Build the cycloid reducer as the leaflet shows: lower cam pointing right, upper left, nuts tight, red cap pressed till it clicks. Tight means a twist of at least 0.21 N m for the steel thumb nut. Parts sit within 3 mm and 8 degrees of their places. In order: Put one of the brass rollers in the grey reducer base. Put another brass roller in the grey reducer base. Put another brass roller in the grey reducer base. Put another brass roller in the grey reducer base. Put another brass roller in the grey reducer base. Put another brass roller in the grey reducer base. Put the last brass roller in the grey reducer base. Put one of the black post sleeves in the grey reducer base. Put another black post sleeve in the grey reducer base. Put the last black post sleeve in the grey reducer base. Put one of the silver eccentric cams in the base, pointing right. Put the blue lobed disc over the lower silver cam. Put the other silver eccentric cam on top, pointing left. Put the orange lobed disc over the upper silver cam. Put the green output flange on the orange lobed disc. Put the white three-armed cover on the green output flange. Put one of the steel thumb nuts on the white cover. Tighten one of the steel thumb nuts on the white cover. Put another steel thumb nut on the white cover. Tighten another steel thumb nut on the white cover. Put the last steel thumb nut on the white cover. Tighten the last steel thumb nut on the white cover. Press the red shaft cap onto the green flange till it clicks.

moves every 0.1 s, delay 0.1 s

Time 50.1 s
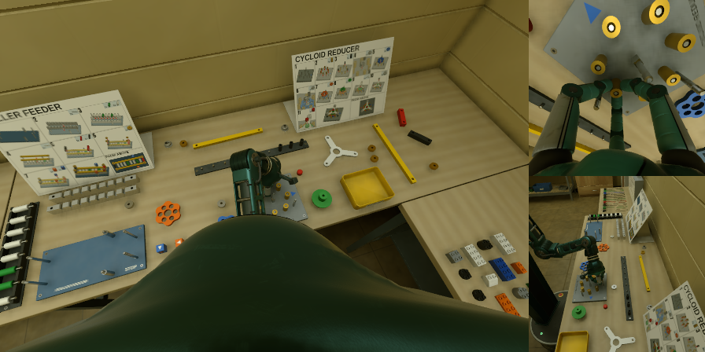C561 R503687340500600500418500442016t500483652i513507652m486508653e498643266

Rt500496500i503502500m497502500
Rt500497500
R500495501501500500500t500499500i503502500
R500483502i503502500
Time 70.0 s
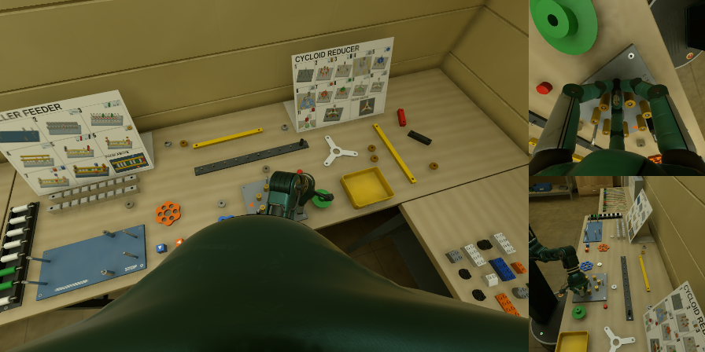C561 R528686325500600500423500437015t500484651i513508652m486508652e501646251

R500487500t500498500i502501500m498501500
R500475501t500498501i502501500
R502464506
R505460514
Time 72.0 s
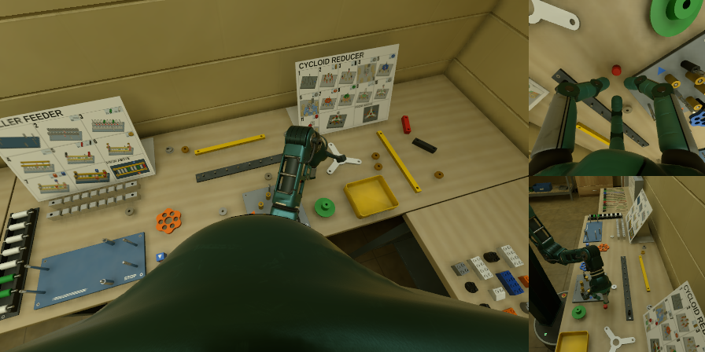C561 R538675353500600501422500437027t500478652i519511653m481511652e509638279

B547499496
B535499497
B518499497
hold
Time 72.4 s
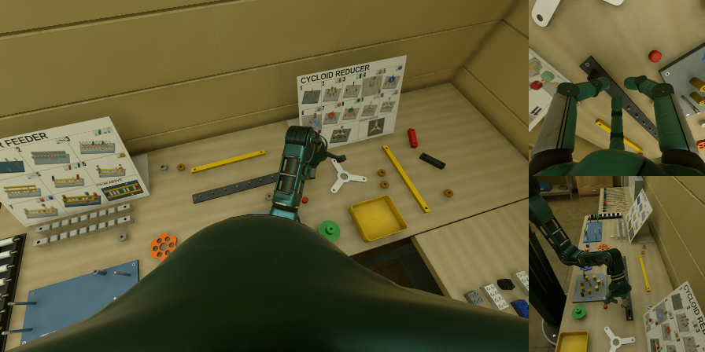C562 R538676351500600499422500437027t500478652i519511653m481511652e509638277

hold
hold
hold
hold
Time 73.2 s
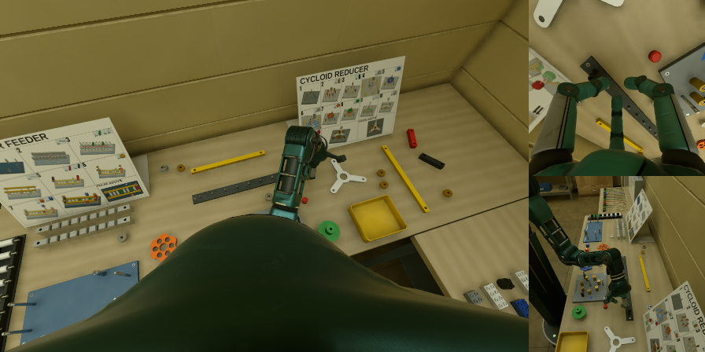C561 R538676352500600500422500437027t500478652i519511653m481511652e509638280

hold
R505501514 B500500500
R510502526
R511504527
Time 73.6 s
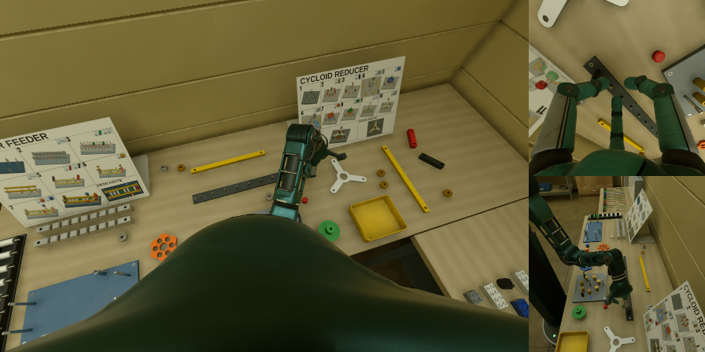C561 R540676355500600500422500437027t500478652i519511653m481511652e510638282

R508506521
R505505513
R502502506
hold
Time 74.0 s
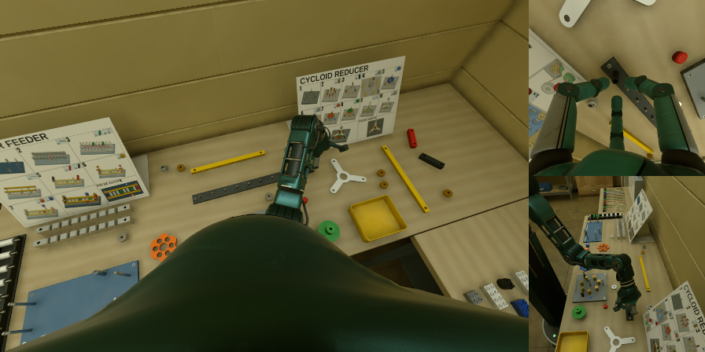C561 R542678363500600499422499437027t500478652i519511653m481511652e512633289

hold
hold
R500500501
hold
hold
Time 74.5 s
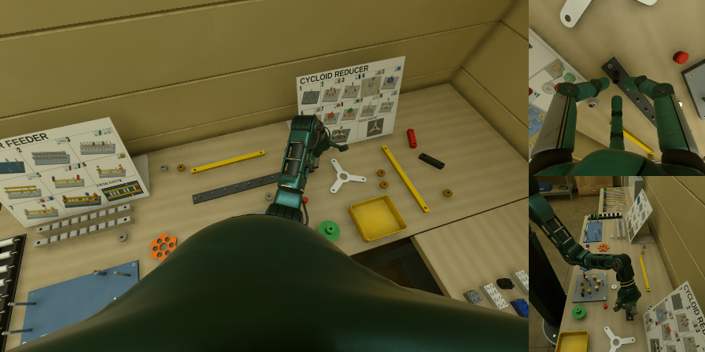C561 R542678363500600500422500437027t500478652i519511653m481511652e512633290

R499511501500498500500
R499521502500496500500t500503500i497498500m502499500
R499524501t500505500i495497500m504498500
R500519501t500505500m504498500
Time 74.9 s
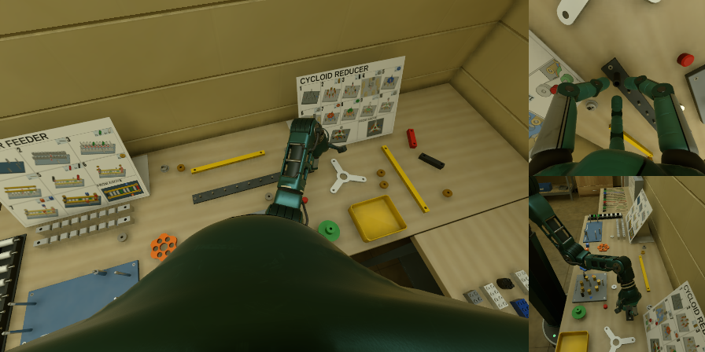C561 R542682364500600500424500435026t500479652i518511653m481511652e512633290

R500512500t500505500i495497500m504497500
Rt500505500i495497500m504497500
R499500499500499500500t500505500i495497500m504497500
Rt500503500m505497500
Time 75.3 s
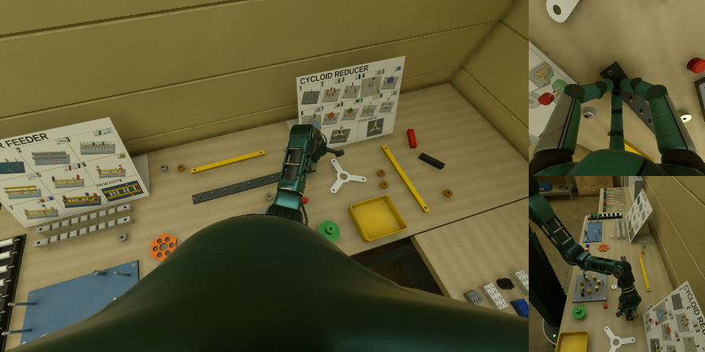C561 R542688364500600500424500435013t500485652i512507653m486508653e512633289

R500500500500500500500t500505497i492495495m508496496
R500499500t500511493i484491489m515491490
R500495500t500516491i479488485m520488486
R500489499
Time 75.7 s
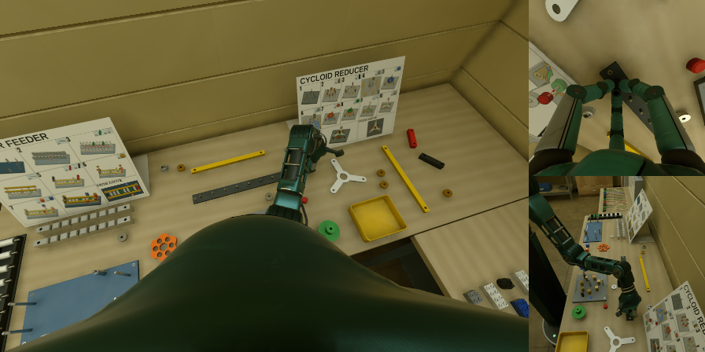C561 R542688364500600500425500434009t500487652i510506653m488507653e512633289

R497479496500498500500i481489487m519489487
R492472489500495500500
R481472475500493500500
R471476462500491500500
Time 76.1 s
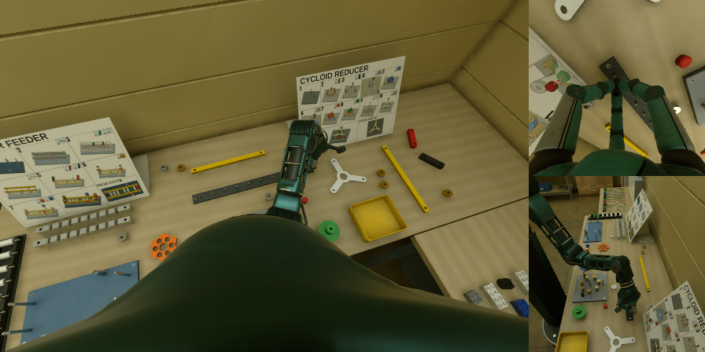C561 R540680362500600500427500432008t500487652i510506652m489507652e511635287

R464483453499486500500
R462489450499482500500
R462493450499481501500
R463496450499482501500
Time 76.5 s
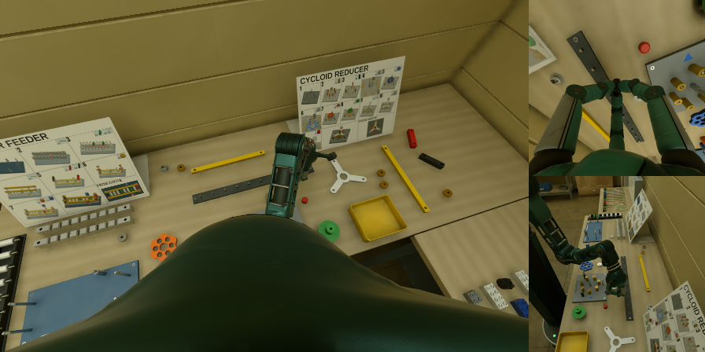C561 R527672344501600501441501419008t500487652i510506652m489507652e505642271

R464498452499484501500
R467499455499486501500
R474500466499490501500
R483501478499493500500
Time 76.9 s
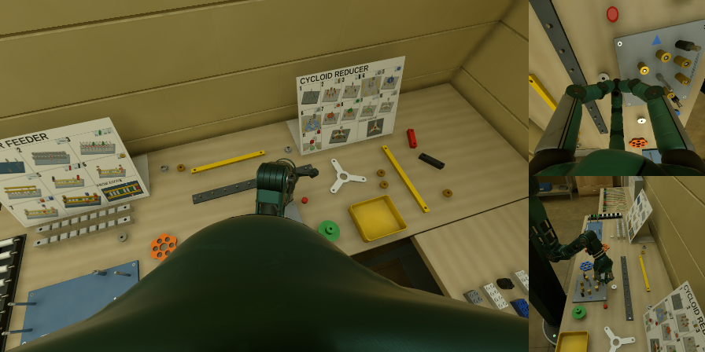C561 R512670324500600501462501408008t500487652i510506652m489507652e501646250

R491501490
R496500496
hold
hold
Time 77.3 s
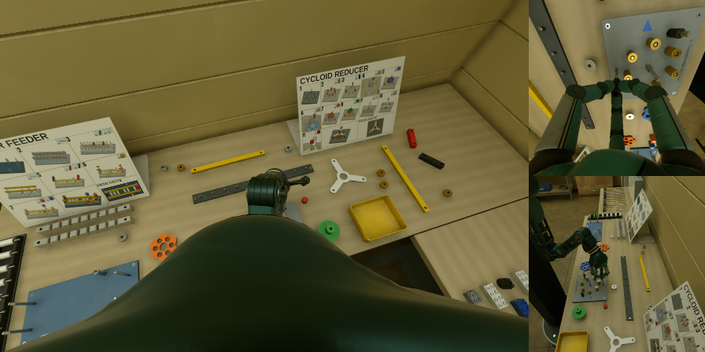C561 R507670318501600500467500405008t500487652i510506652m489507652e500646244

hold
hold
hold
R499505500
R499509500500499501500
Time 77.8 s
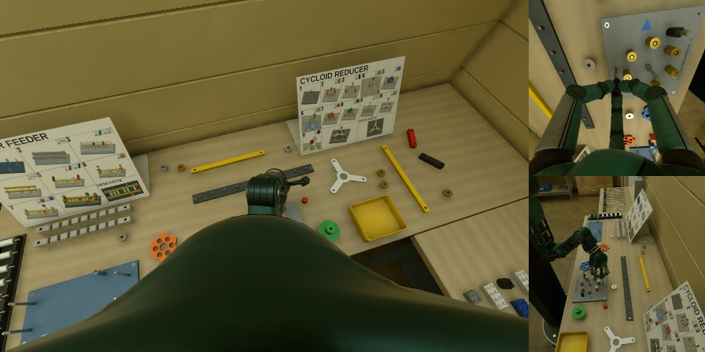C561 R507670318500600500467500406008t500487652i510506652m489507652e500646244

R499510500i482488488m518488488
R500509500i482488488m518488488
Ri482488488m518488488
Ri482488488m518488488
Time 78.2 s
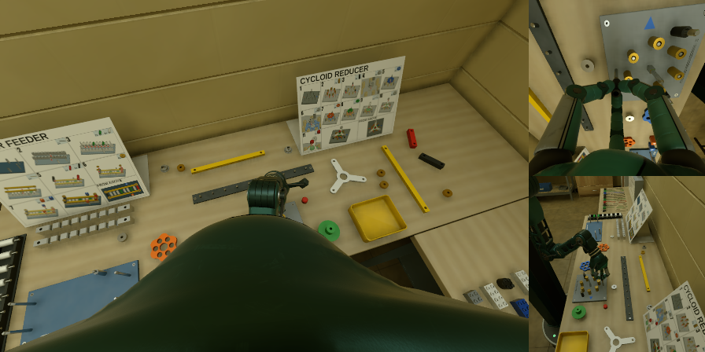C561 R507674318499600500468500405008t500487652i510506652m489507652e500646242

Ri482488488m518488488
Ri482488488m518488488
R500502500i482488488m518488488
R500509500i482488488m518488488
R500516499i482488488m518488488
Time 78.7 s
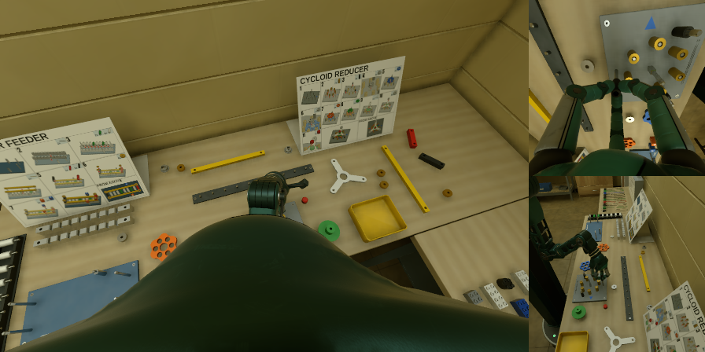C561 R507674318499600500468500405008t500487652i510506652m489507652e500646242

R500521499i482488488m518488488
R500522500t500512494i486491491m514490491
R500520500t500504498i495497497m505497497
R500516499t500499500i501500500m499500500
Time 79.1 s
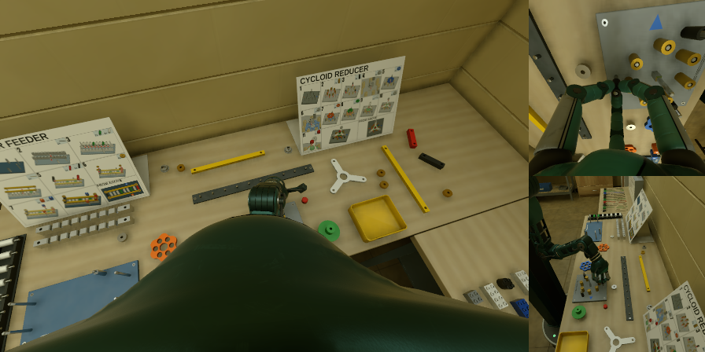C561 R507682318499600500468500405009t500487652i510506652m488507652e500646238

R500509499t500499500
Rt500498500i501501500m499501500
Rt500498500i502501500m498501500
Rt500497500i504502500m496502500
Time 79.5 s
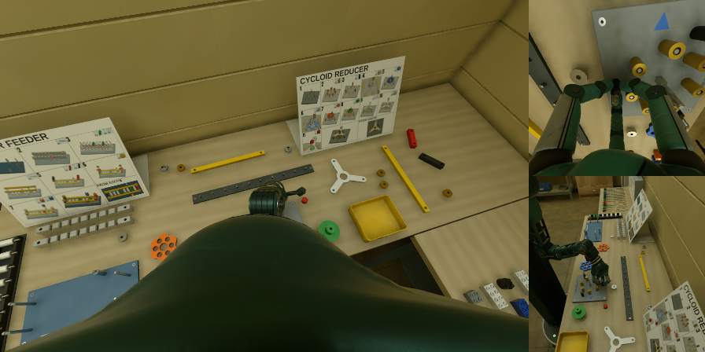C561 R507687317499600500468500405013t500484652i512507653m487508652e500645237

Ri503502500m498501500
Ri503502500m498501500
Rt500499500
R500499500
R500497500
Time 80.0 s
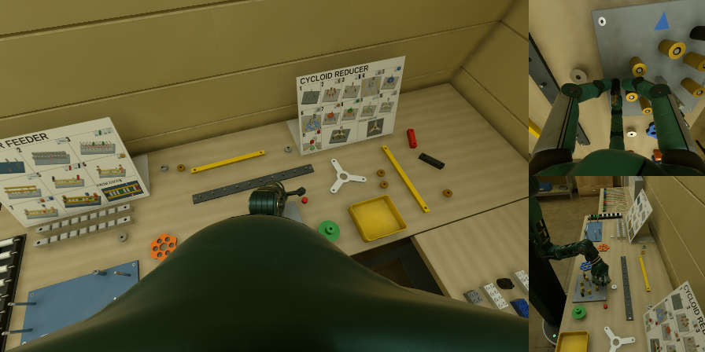C561 R507687317499600500468500405020t500482652i516509653m484509652e500645237

R500487500
R501476501
R501465503
R502460509
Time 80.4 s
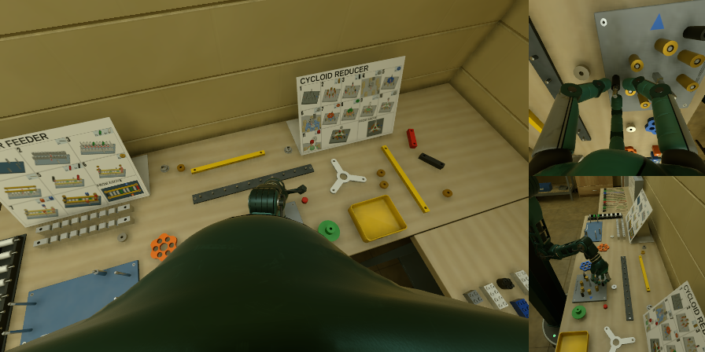C561 R507681317500600500468500405021t500481652i516509653m483510652e500646239

R506469527500501500500
R510483546500502500500t500497500i503501500m498501500
R512494557499502500500t500493500i506504500m494503500
R512498559499502500500
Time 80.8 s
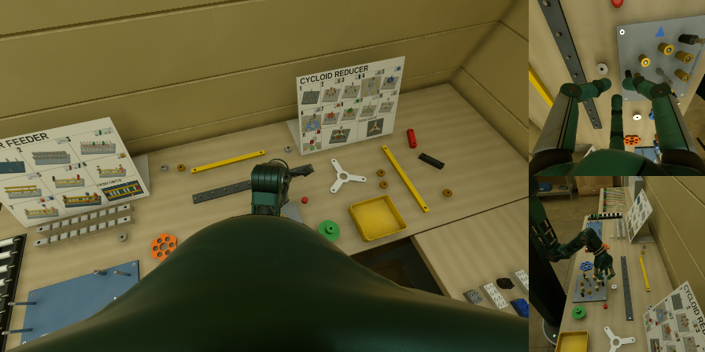C561 R509669328499600501467500406022t500480652i517510653m483510652e501645255

R513499559
R513499558501502499500
R513500558
R512500559501502500500
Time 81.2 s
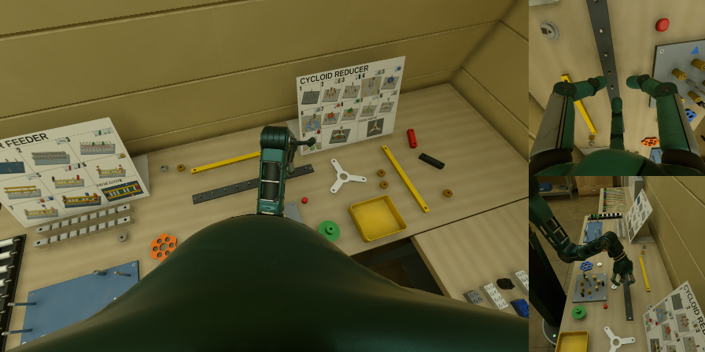C561 R515668353499600499464499407035t500474652i522513653m478513652e503640278

R512501560501502500500
R512504557
R510520542502501500500
R506535527502501500500
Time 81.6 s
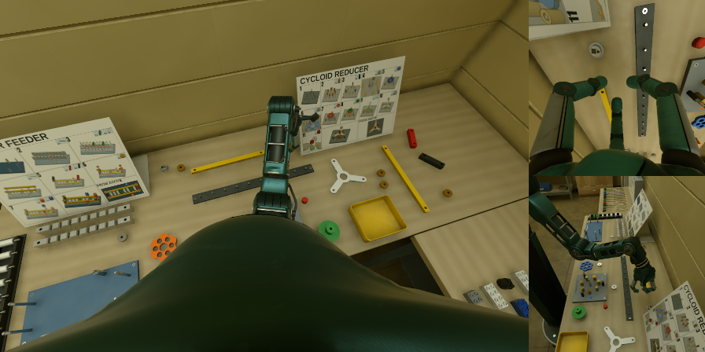C561 R520669377500600498462498407035t500474652i522513653m478513652e506627298

R502535512
R500524504
R499514500
R500508500
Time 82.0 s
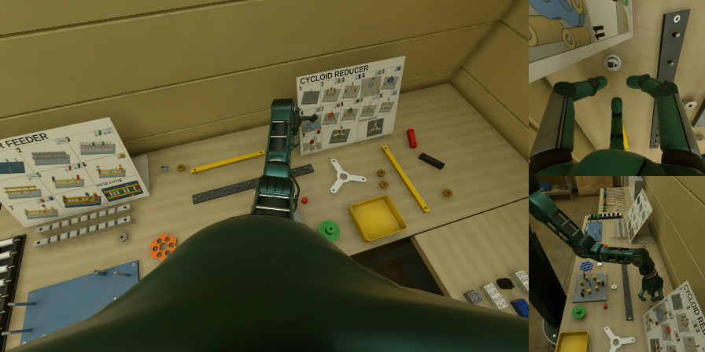C561 R521681385499600499462499408035t500474652i522513653m478513652e507623304

hold
hold
hold
R504506502
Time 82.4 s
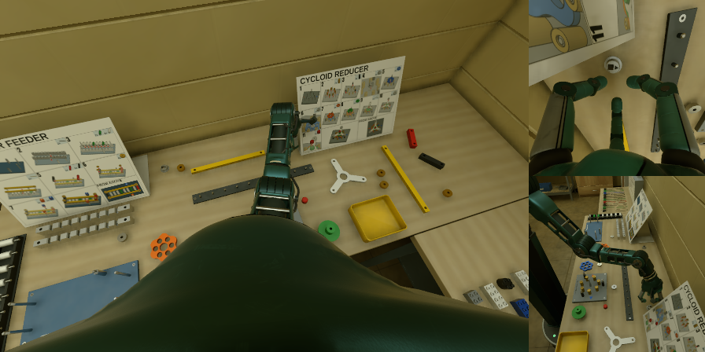C561 R521683385499600500462500408035t500474652i522513653m478513652e507623303

R508512504500500499500
R511514505
R511514505500499500500
R508515504
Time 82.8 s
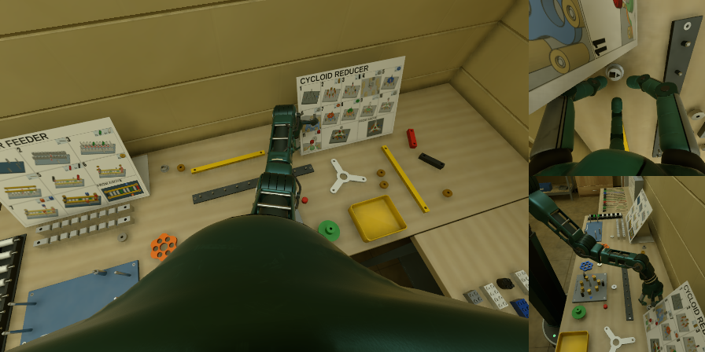C561 R524687387500600500462500408035t500474652i522513653m478513652e509621305

R504515502t500503500i497498500m502499500
R501511501t500505500i495497500m504498500
R500507500t500505500m504498500
R500504500t500505500i495497500m504497500
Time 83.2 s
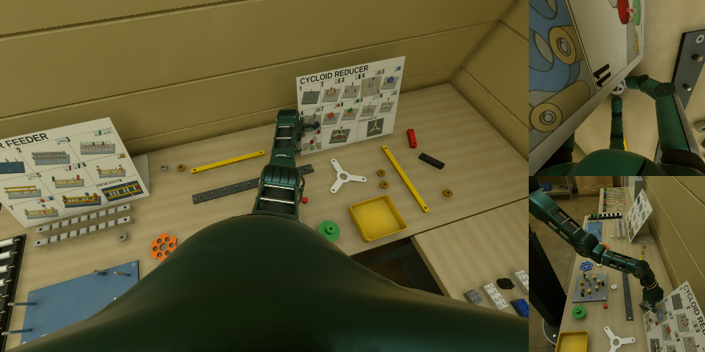C561 R526693388500600500463500407030t500477652i520512653m479512652e510618308

Rt500505500i495497500m504497500
Rt500501500i498499500m502499500
Rt500505497i492495495m508495496
Rt500511494i484491490m516491491
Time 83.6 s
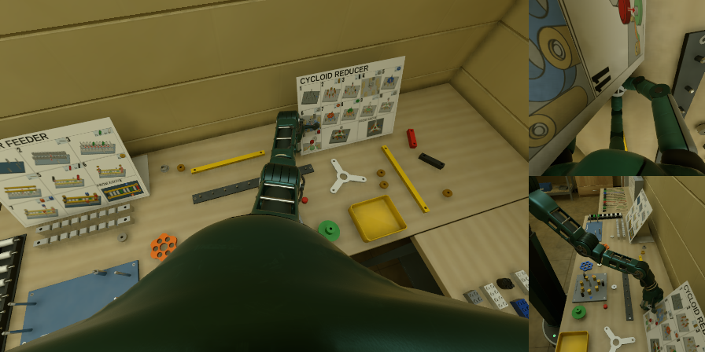C561 R527694388500600500463500407023t500481653i517510654m482510653e510618309

Rt500516492i479488487m521488487
Ri480489488
hold
Rt500514493
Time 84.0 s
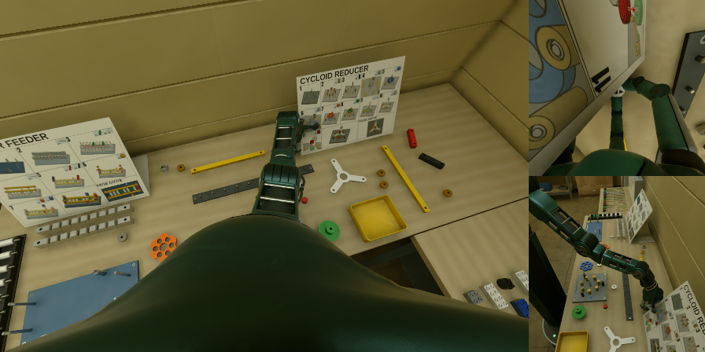C561 R527694388500600500463500407020t500482652i516509652m483510652e510618309

R499497500
R498492499
R494486496500501500500
R490481491500504500500
R484473482500509500500
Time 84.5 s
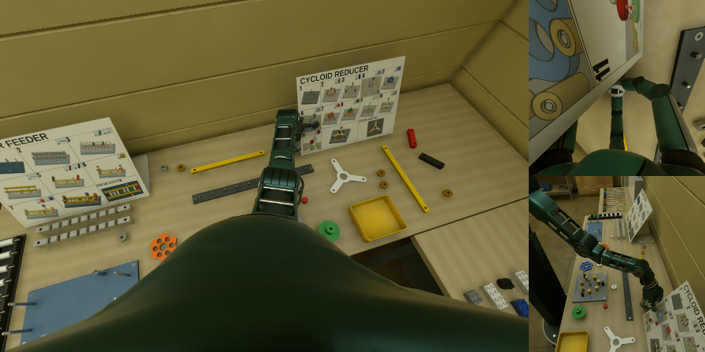C561 R525691387500600500462500408020t500482651i516509652m483510652e509620306

R481468474500515500500
R484473473501524500500
R488482478502531500500
R492490486502538501500
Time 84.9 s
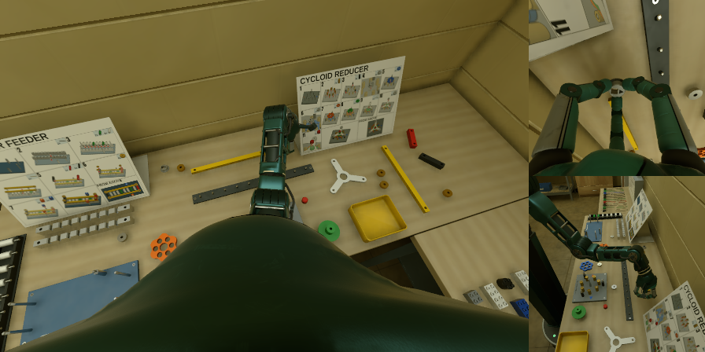C561 R519679378500600502443502418020t500482651i516509652m483510652e504629297

R495494493503542502500
R497495500506544502500
R498495504509545503500
R498493508512545505500
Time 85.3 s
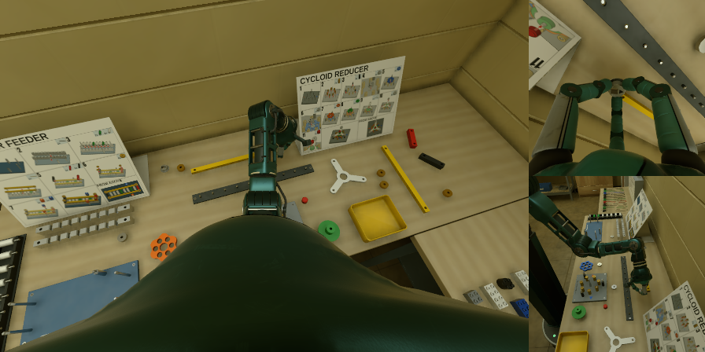C561 R516675374500600509407503464020t500482651i516509652m483510652e500629298

R498492510515544507500
R499491511516543509500
R499489512517543511500
R500486516519542515500
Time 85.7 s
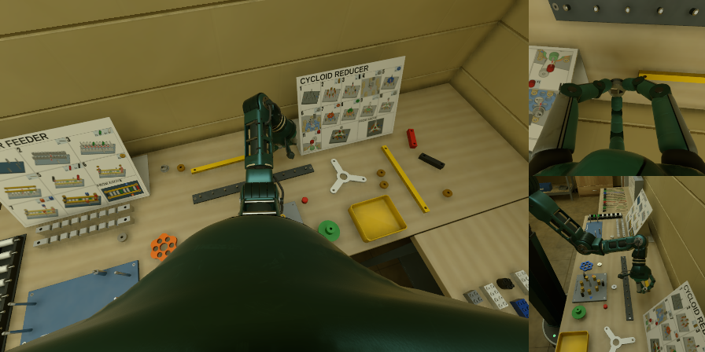C561 R515672379502596529404494528020t500482651i516509652m483510652e499625302

R500483519522541517500
R499483517520539520500
R498484512517538523500
R498485510515537525500
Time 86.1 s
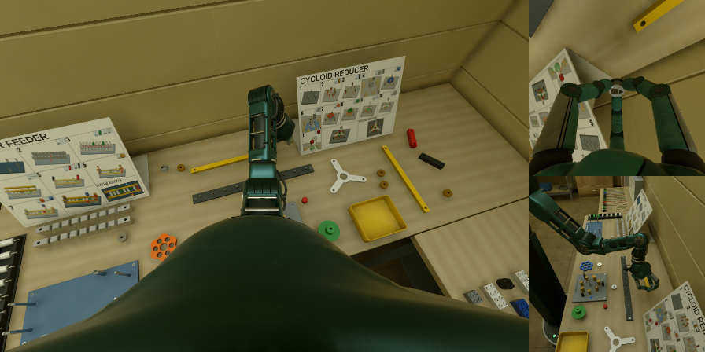C561 R515666386505584553441460570020t500482651i516509652m483510652e501624303

R497487509513535527500
R497490506510534529500
R497494501506534529500
R497501494500534529500
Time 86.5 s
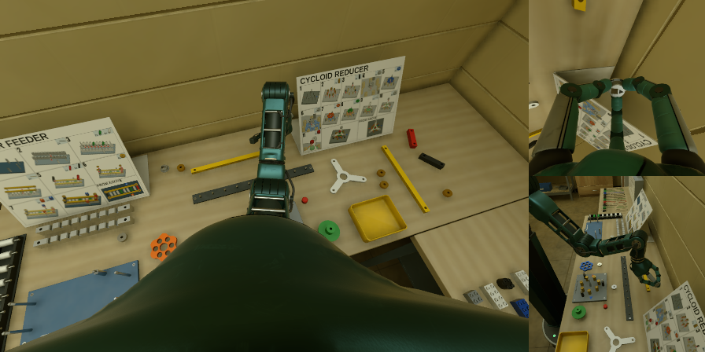C561 R514660390507575566502434575020t500482651i516509652m483510652e505624303

R496506489495534530500
R496508487492534530500
R496508487491534527500
R496510482488530520500
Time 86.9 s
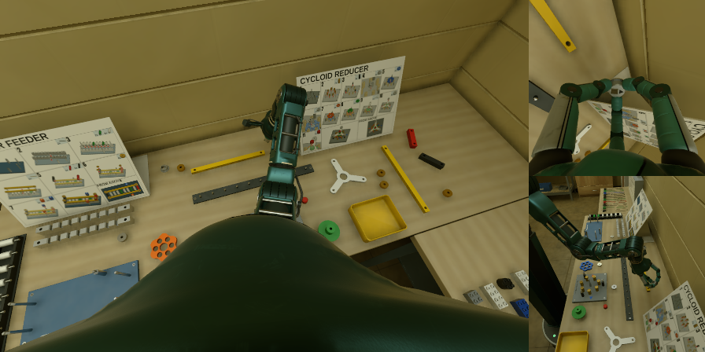C561 R512661386506581559563452561020t500482651i516509652m483510652e510625301

R496511477484524514500
R497512474482521512500t500513494i480490488
R497512473481522511500i479490488
R496510469479528511500i479490488
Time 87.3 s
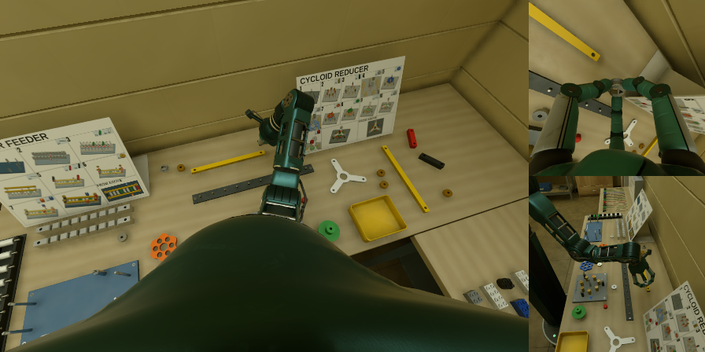C561 R510666377504592538591481537020t500482651i516509652m483510652e511627299

R495507467478533510500i479490488m521489488
R496504471480530507500i479490488m521489488
R497501478485522503500i479490488m521489488
R498500488492511501500i479490488m521489488
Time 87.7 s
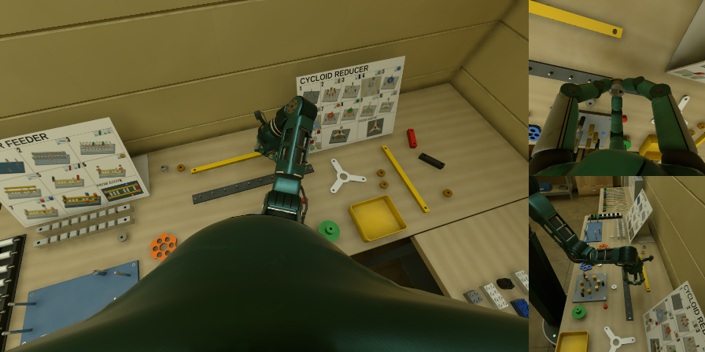C561 R508670363501600508600500498020t500482651i516509652m483510652e512629296

Ri479490488m521489488
R500500500499500500500i479490488m521489488
Ri479490488m521489488
Ri479490488m521489488
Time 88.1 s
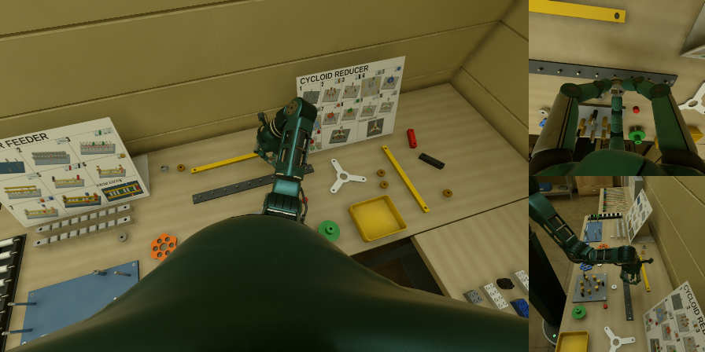C561 R508670360500600500599500488020t500482651i516509652m483510652e512629295

Ri479490488m521489488
Ri479490488m521489488 B493500500
Ri479490488m521489488 B481500500
Ri479490488m521489488 B467500500
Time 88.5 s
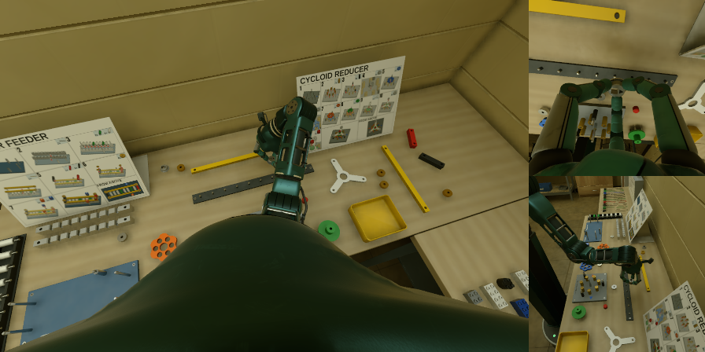C562 R508670359500600500599500488020t500482651i516509652m483510652e512629295

Ri479490488m521489487 B455500500
Ri479490488m521489487 B446500499
Ri479490488m521489487 B440500499
Ri479490488m521489488 B436500500
